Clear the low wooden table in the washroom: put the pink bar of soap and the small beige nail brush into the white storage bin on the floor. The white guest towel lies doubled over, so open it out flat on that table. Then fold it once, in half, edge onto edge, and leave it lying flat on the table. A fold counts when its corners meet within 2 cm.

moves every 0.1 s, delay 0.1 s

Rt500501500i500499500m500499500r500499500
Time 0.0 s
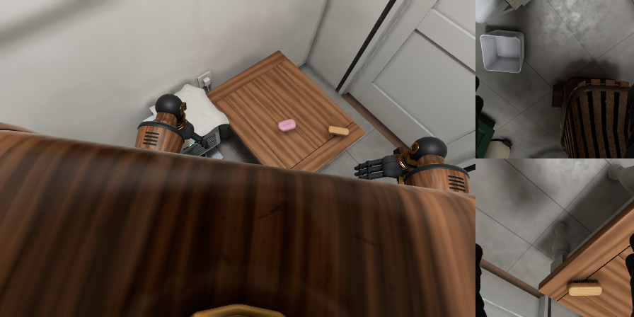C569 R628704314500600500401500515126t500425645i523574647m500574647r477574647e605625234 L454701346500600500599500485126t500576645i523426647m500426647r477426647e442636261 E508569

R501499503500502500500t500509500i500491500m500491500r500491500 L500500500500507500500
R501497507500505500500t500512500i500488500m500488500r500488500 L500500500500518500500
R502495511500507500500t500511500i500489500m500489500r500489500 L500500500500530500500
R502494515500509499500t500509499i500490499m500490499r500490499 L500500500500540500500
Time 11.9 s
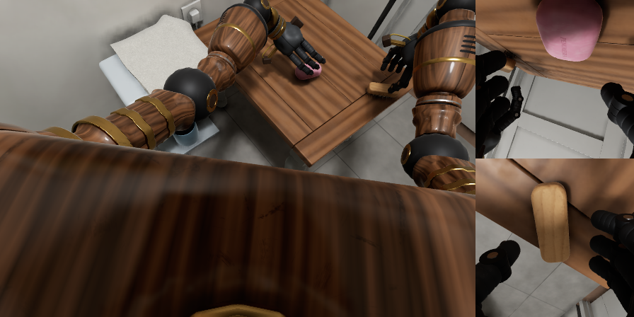C569 R619646374500600502521498598061t500460645i523539646m500539646r477539646e595607293 L559646396577563497484524596082t500551645i523451647m500451647r477451647e480594320 E508569

R500523500e499521499 L500523500e500519501
R500519500e500520500 L500518500e500520500
R500511500e501516501 L500511500e500519498
L500504499
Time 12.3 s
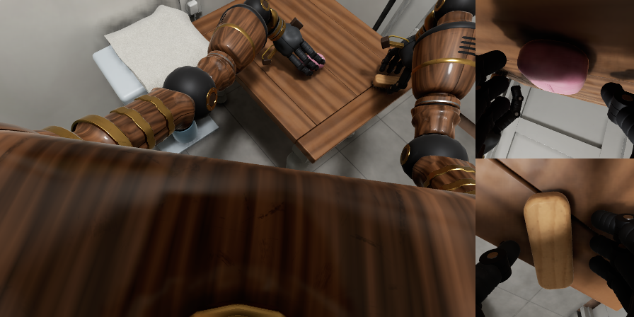C569 R619647374500600502521498598061t500460645i523539646m500539646r477539646e594607293 L559647396577563497484524596082t500551645i523451647m500451647r477451647e480593320 E508569

hold
L500500499
R500502500
R501500500
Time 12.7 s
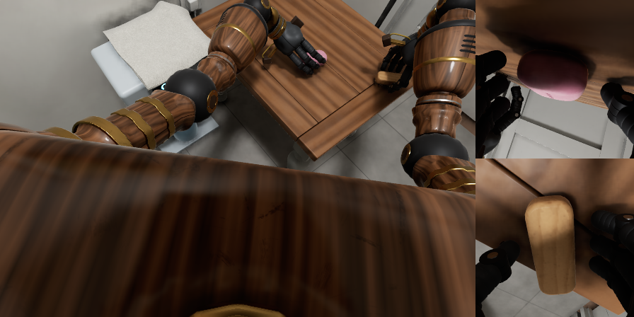C569 R619646374500600502521498598061t500460645i523539646m500539646r477539646e595606293 L559646396577563497484524596081t500551645i523451647m500451647r477451647e480594320 E508569

Rt500508500i500493500m500493500r500493500 Lt500491500i500507500m500507500r500507500
Rt500512500i500488500m500488500r500488500 L500500500t500487500i500512500m500511500r500512500
Rt500512500i500488500m500488500r500488500 Lm500511500
R499500500t500512500i500488500m500488500r500488500 Lt500492500i500512500m500512500r500512500
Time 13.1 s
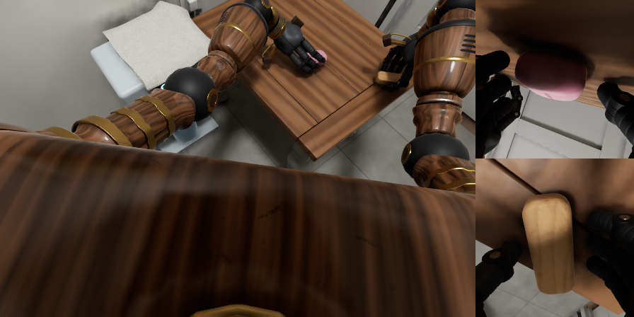C569 R619646374500600502521498598052t500464645i523534646m500534646r477534646e595606293 L559646396577563497484524596071t500545645i523456647m500456647r477456647e480593320 E508569

Rt500512500i500488500m500488500r500488500 Lt500489500i500512500m500512500r500512500
Rt500512500i500488500m500488500r500488500 Lt500489500i500512500m500512500r500512500
Rt500503499i500499500m500499500r500499500 Lt500488500i500512500m500513500r500512500
Rt500511496i500497498m500497498r500497498 Lt500494499i500503499m500503499r500501499
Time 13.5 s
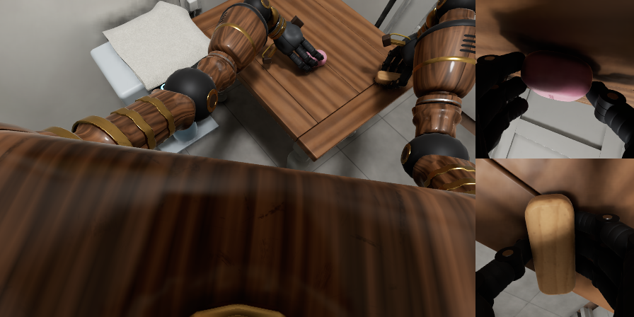C569 R619646374500600502521498598032t500473646i523523647m500523647r477523647e595606293 L559646396577563497484524596051t500536645i523467647m500468647r477468647e480593320 E508569

Rt500520492i500493497m500493497r500493497 Lt500486496i500507497m500506497r500502498
Rt500523491i500490496m500490496r500490496 Lt500478493i500512496m500510496r500505497
Rt500521492m500489497r500489497 Lt500479494
Rt500521492i500488496m500488496r500487496 Lt500479494i500517497m500513498r500507499
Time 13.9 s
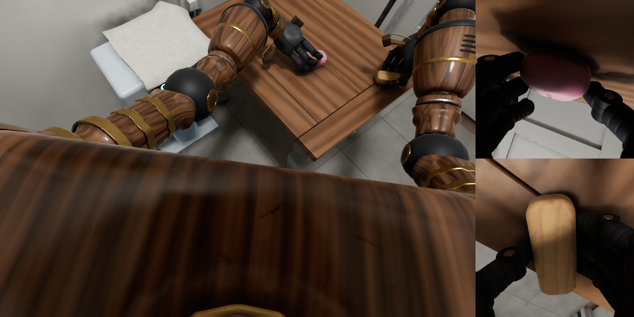C569 R619646374500600502521498598031t500475645i523523647m500524647r477524647e594606293 L559646396577563497484524596046t500533645i523468647m500469646r477475646e480593320 E508569

Lm500514498
Li500518496
hold
R500498500 L500499500
R500495500e500496500 L500495500e500496500
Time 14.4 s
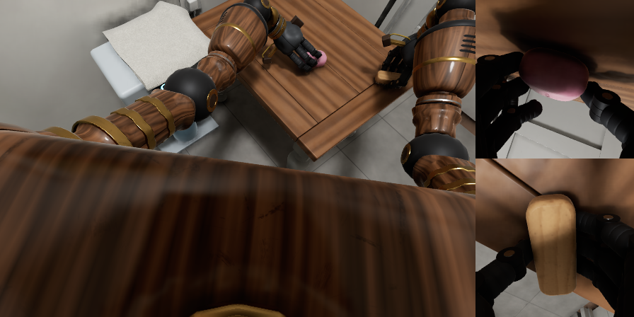C569 R619646374500600502521498598030t500475645i523523646m500523646r477523646e594606293 L559646396578563497484524596043t500531644i523467647m500470647r477482644e480593320 E508569

R500489500e500490499 L500489500e500489500
R500483499e500484499 L500483499e500483500
R500478499e500480500 L500479499t500480494i500521495r500502500e500480500
R500475500e500478501 L500475500i500523494m500507498e500481499
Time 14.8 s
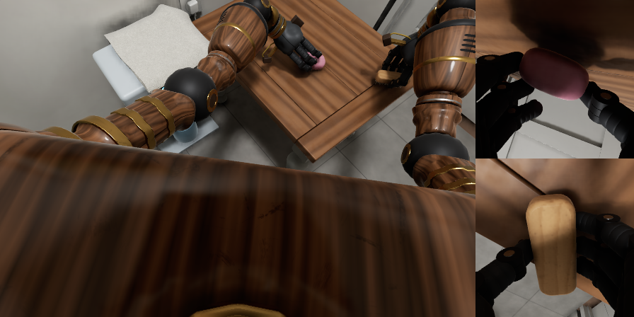C569 R619646374500600502521498598030t500475645i523523646m500523646r477523646e595606293 L559646396577563497484524596035t500529644i523467647m500476646r477483644e480594320 E508569

R500475500e500479501 L500475500t500481494i500524494m500503499r500503499e500482499
R500478499e500480500 L499478499e500482499
R499478499e500480500 L499477499e500481500
R499479499e500480500 L500478500e500479500
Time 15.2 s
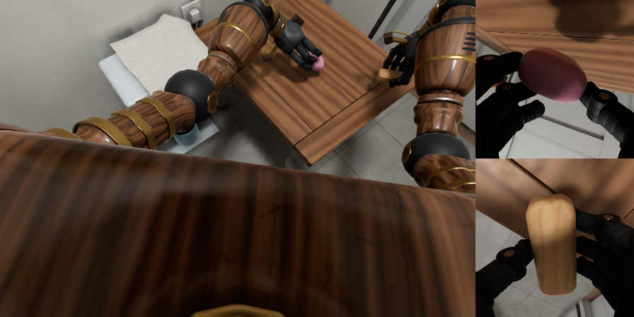C569 R619644374500600502521498598030t500475645i523523646m500523646r477523646e595606293 L559645395577563497484524596031t500528644i523467647m500479645r477485643e480594319 E508569

R500479500e500480500 L500479500e500479501
R499479501e499479501 L499480500e499480500
R499478501e499479501 L499478500e499480500
R499480500e499480500 L499480500e499479501
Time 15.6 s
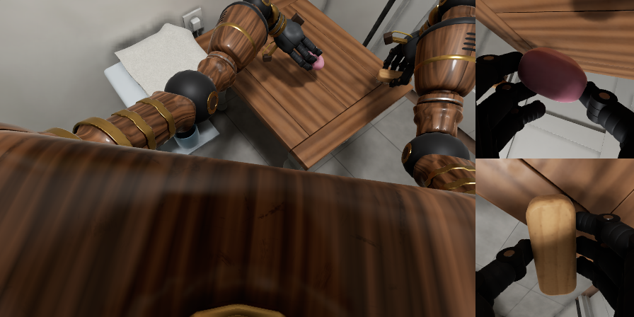C569 R618644374500600502521498598030t500475645i523523646m500523646r477523646e595606293 L559645396577563497484524596031t500528644i523467647m500479645r477485643e480594319 E508569

R500480500e500480500 L500480500e500479501
R500480499e500480500 L500480500i500525493m500502500e500480500
R500480499e500480499 L500479499e500480500
R501478499e501479499 L501478499e500479500
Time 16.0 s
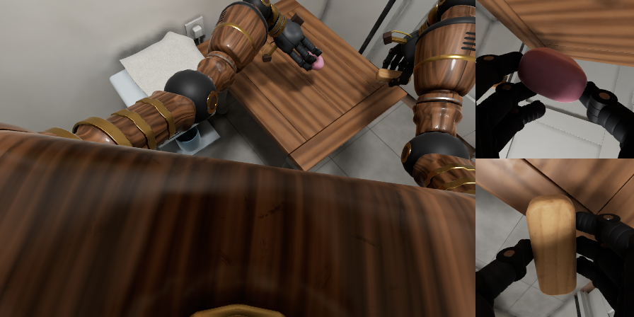C569 R618644374500600502521498598030t500475645i523523646m500523646r477523646e594606293 L558645396577563497484524596031t500528644i523467647m500479645r477485643e480594319 E508569

R501478499e501479500 L501478499e500479500
R500478500e500479500 L500478500e500479500
R500480500e500480500 L499479500e499479501
R500482500e500481499 L499482500e499478501
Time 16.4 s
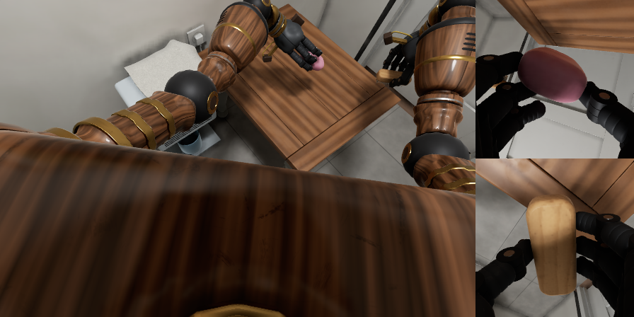C569 R618644374500600502521498598030t500475645i523523646m500523646r477523646e595606293 L559645396577563497484524596031t500528644i523467647m500479645r477485643e480594319 E508569

R500487499e499483499 L500488499e499480502
L500493500e500488501
hold
R500499500 L500499500
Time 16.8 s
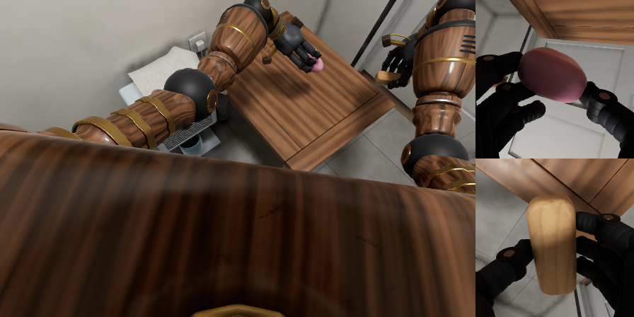C569 R619646374500600502521498598030t500475645i523523646m500523646r477523646e595606293 L559647396577563497484524596031t500528644i523467647m500479645r477485643e480594320 E508569

hold
hold
L499499499
L491505495499500500500
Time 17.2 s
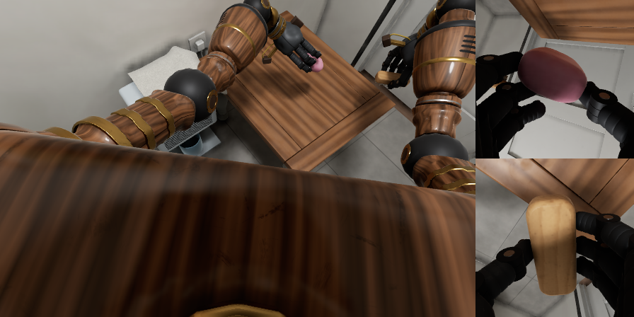C569 R619646374500600502521498598030t500475645i523523646m500523646r477523646e595606293 L559646395577563497484524596031t500528644i523467647m500479645r477485643e480594320 E508569

L482512489497500500500
L473517484496499500500
R497498499 L466519481496499501500
R489498503 L462523480497498502500
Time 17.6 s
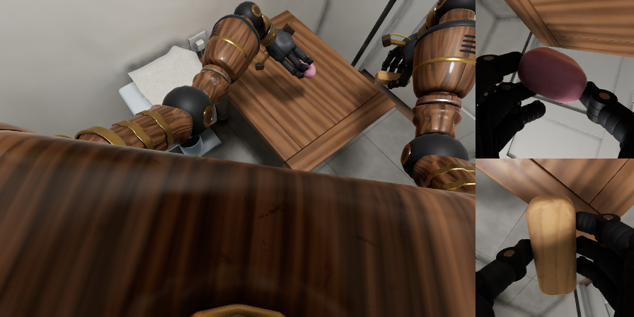C569 R618646374500600502521498598030t500475645i523523646m500523646r477523646e594606293 L551651391577563495483528595031t500528644i523467647m500479645r477485643e476603314 E508569

R480499507500499500500 L461525481497497503500m500501501r500500501
R475499508 L460525480497497505500
R471499508500499500500 L461523479497496505500
R470499509500498500500 L460523478498496505500
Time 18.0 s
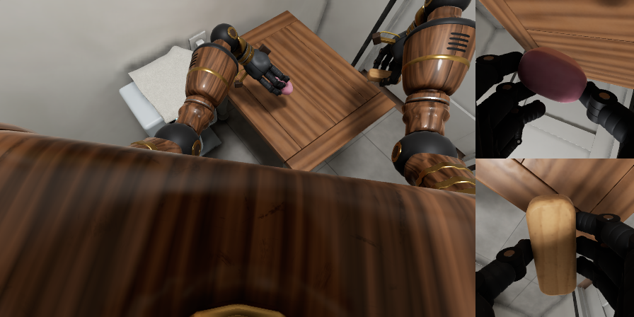C569 R611646376500600502520498598030t500475645i523523646m500523646r477523646e590607295 L534662383574567496478531592031t500528644i523467647m500479646r477485644e469617302 E508569

R470499509 L460523478498496506500
R469499509500498500500 L459523477498495507500
R469499509 L460522476498495507500
R470499509500499500500 L461521475498496507500
